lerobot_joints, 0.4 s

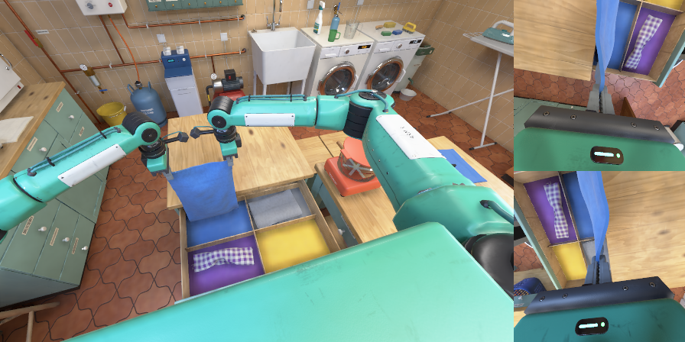R joints 80 24 -91 91 80 -85 -22, 605 -59 1069, 1 0 -100, 100 -1 1, 3. L joints 69 34 -77 94 73 -91 -33, 610 155 1059, 0 -1 -100, -100 1 0, 3. Torso joints 822. Base. Camera 130 -20 1606, 59 -17 -78, -28 -96 0
{"right_j1.pos": 79.9, "right_j2.pos": 23.6, "right_j3.pos": -91.1, "right_j4.pos": 90.6, "right_j5.pos": 80.1, "right_j6.pos": -84.9, "right_j7.pos": -21.9, "right_grip.pos": 3, "left_j1.pos": 69.1, "left_j2.pos": 34.3, "left_j3.pos": -77.3, "left_j4.pos": 94.4, "left_j5.pos": 72.8, "left_j6.pos": -91.3, "left_j7.pos": -32.6, "left_grip.pos": 3, "t1.pos": 821.5, "forward.pos": 0.0, "left.pos": 0.0, "turn_left.pos": 0.0}

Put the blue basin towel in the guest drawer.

{"right_j1.pos": 79.4, "right_j2.pos": 24.6, "right_j3.pos": -92.6, "right_j4.pos": 94.1, "right_j5.pos": 79.4, "right_j6.pos": -83.7, "right_j7.pos": -19.0, "right_grip.pos": 0, "left_j1.pos": 67.8, "left_j2.pos": 35.7, "left_j3.pos": -78.2, "left_j4.pos": 98.0, "left_j5.pos": 71.9, "left_j6.pos": -90.5, "left_j7.pos": -30.4, "left_grip.pos": 0, "t1.pos": 820.4, "forward.pos": -0.1, "left.pos": 0.0, "turn_left.pos": 0.0}
